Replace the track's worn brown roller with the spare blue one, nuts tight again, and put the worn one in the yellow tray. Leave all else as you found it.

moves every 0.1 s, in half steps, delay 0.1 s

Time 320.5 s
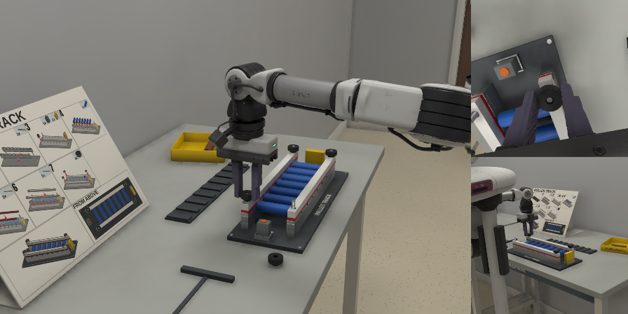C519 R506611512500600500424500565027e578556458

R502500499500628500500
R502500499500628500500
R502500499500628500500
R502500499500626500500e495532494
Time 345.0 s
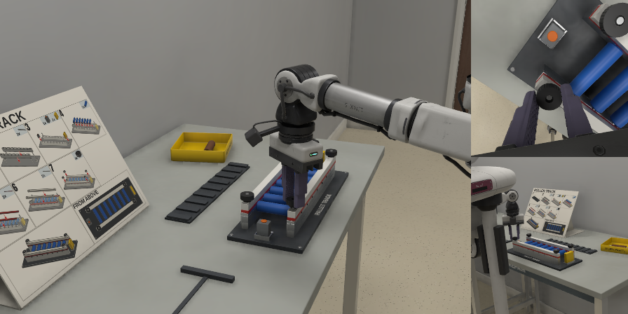C519 R528611503500600500471500596027e597564445

R498506499500628500500e498508499
R498506499500630500500
R500506500500630500500
R500506500500628500500e502502499
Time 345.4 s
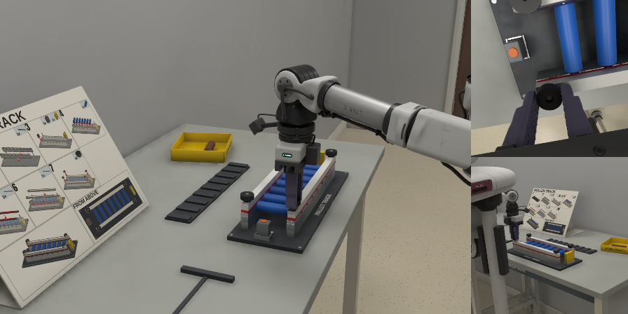C519 R528611503500600500556500583027e596567445

R500506500500628500500e504492499
R500506500500630500500
R500506500500630500500e500502500
R500506500500628500500e504494499
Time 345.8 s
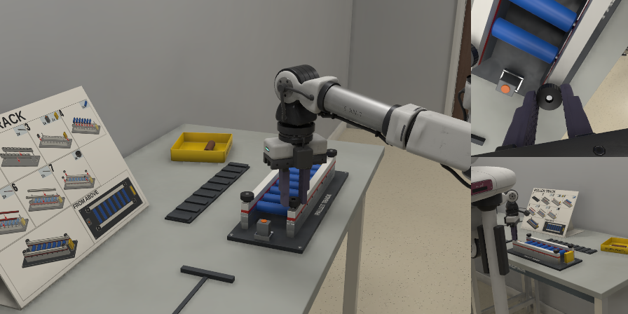C519 R528611503500600499600500509027e596567445

R500506500500628500500
R500506500500628500500e501508498
R502506501500630500500e502496501
R502506501500630500500
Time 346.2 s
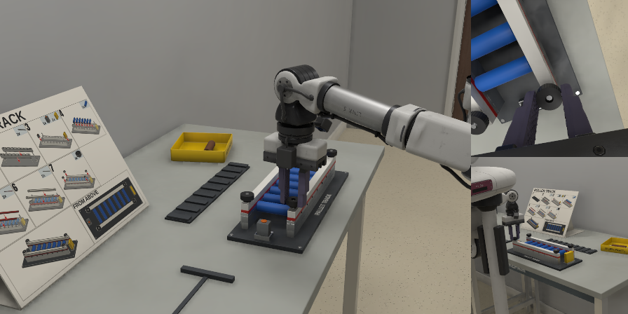C519 R528611503499600500570500429027e596566445

R502508501500628500500e498510499
R502508501500628500500e502500499
R502508501500622500514e502500499
R502508501501584498510
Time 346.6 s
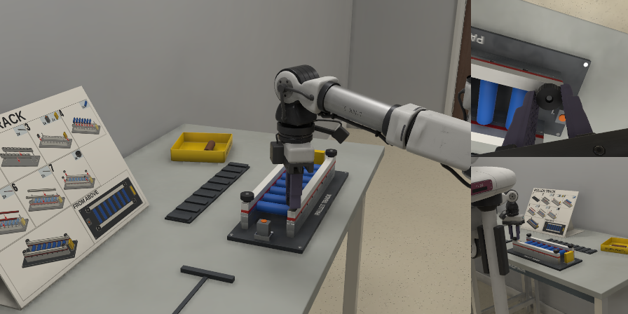C519 R528611503499600500490500400027e596566445

R502508499501540498500
hold
hold
hold
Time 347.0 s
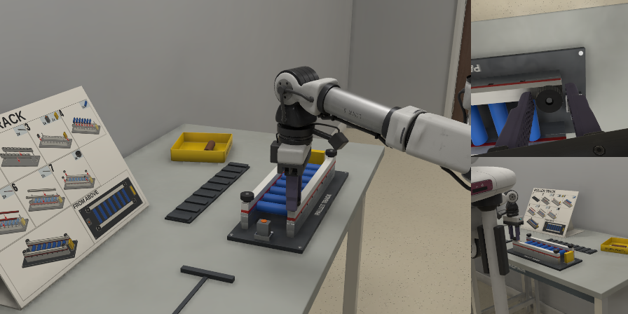C519 R528612503500600500473500404037e596568445

hold
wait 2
R499500502500450500500
R499498502500402500500
R500498500500376500500
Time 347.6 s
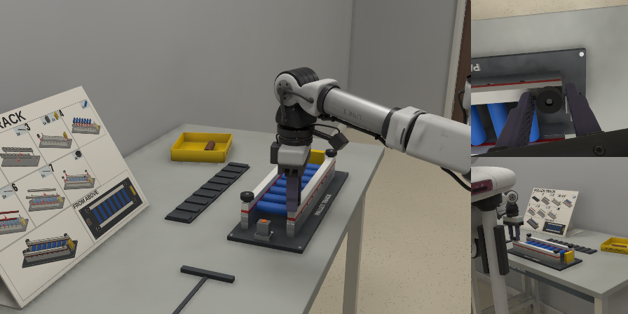C519 R528612503500600500494500400037e596565445

R501500498500374500500
R500500500500372500500
R502500501500372500500
R502500501500372500500
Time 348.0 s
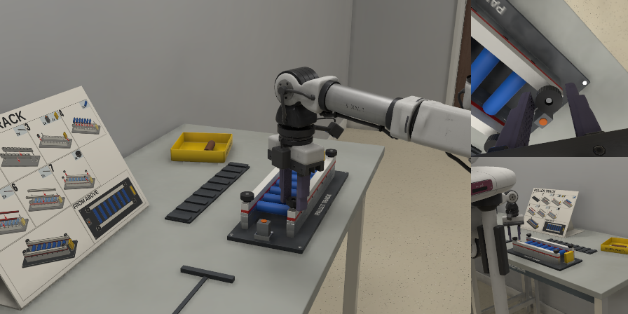C519 R528612503500600500573500432037e598558446

R500500500500374500500e509456511
R500500500500374500500e508468509
R501500498500372500500e503490503
R501500498500372500500e504492501
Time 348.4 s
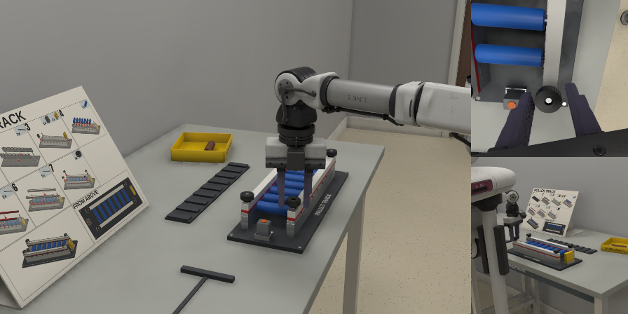C519 R528612503500600499599500513037e600552448

R499498498500374500500e501502498
R498498499500374500500e502494501
R500500500500372500500e499508498
R500500500500372500500e500498500
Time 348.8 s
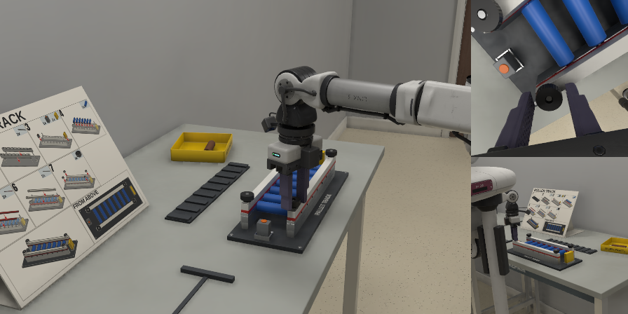C519 R528611503501600500552500585037e600552448

R500500500500374500500e499506498
R500500500499374502500e500500500
R502500501500372500500e498508499
R502500501500372500500e500504500
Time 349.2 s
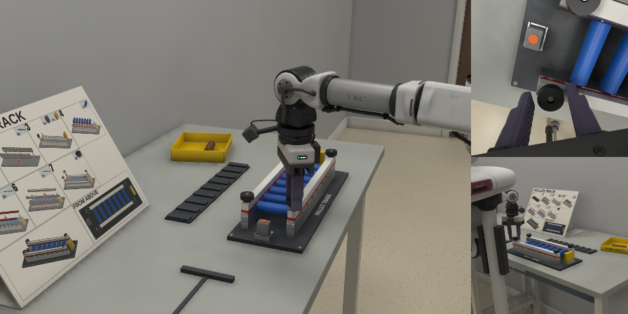C519 R528611503500600500467500594037e600553447

R500500500500372500500
R500500500500374500500e500498500
R500498500500374500500e499496502
R500500500500372500500e496508499
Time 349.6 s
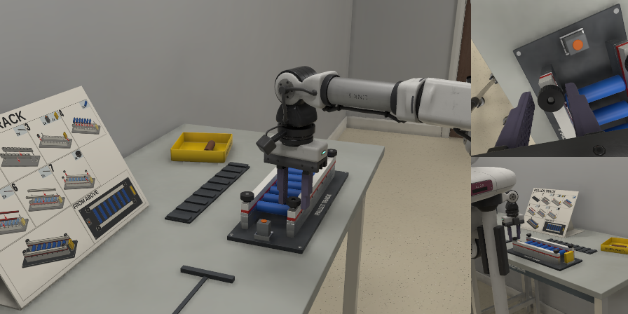C519 R528611503500600501406500534037e600552448

R500500500498380499482e498500501
R500500500500420500500
R500502500500462500500
R500500500
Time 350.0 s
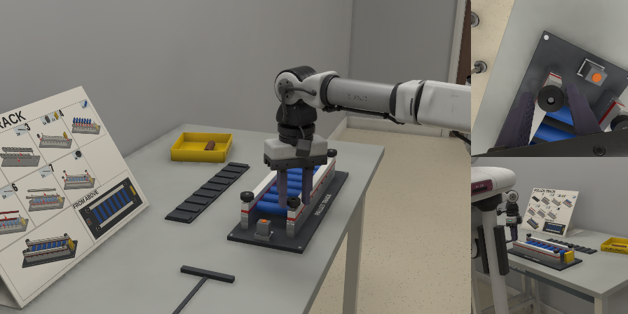C519 R528611503500600500406500467027e600552448

hold
hold
R502500501500502500492
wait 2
R502500501500550500500
R502500501500598500500
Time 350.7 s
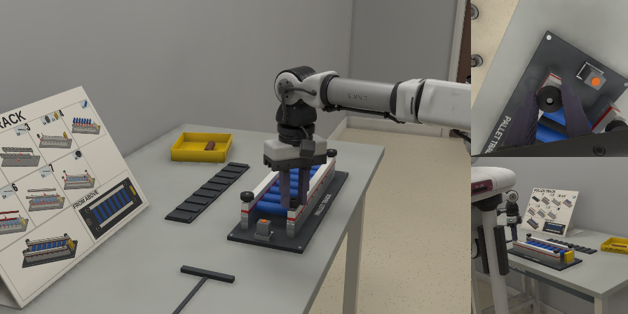C519 R528611503500600500406500466026e600552448

R500500500500626500500
R500500500500630500500e488544492
R502500501500630500500
R502500501500628500500
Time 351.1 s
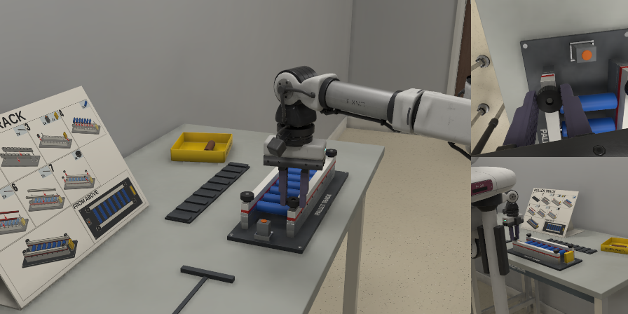C519 R528611503500600500413500548026e598560446

R502500501500628500500
R502500501500628500500
R502500501500630500500
R502500499500630500500e501506498
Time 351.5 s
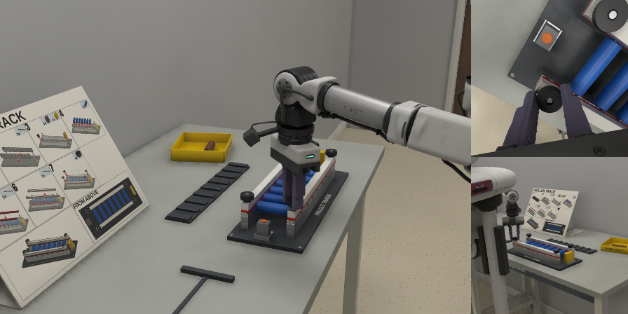C519 R528611503500600500482500598026e596566445

R504500499500628500500
R504500499500628500500
R502500499498628499500e502494501
R502500499498628499500
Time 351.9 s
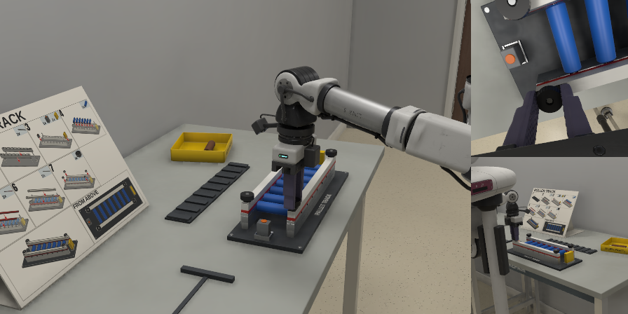C519 R528611504500600500565500576026e596567445

R503500497498628499500
R503500497498628499500e502494501
R503500497498628499500e504486501
R501500496498628499500
